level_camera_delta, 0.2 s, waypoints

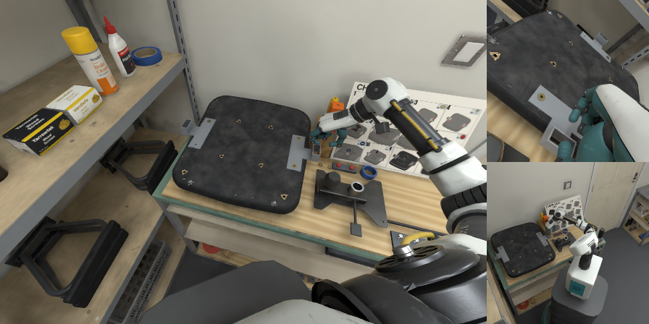R 268 500 473, 0 100 0, -98 0 22, 16, tips 17 25 106, 17 68 108, 6 44 74, -10 40 66, -22 39 59. Base. Head -20 50. Camera 677, 0 78 63, 100 0 0

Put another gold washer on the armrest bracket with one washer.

R499499499500500500499t500500500i500501500m500500499r500500499l500500500 B473477461
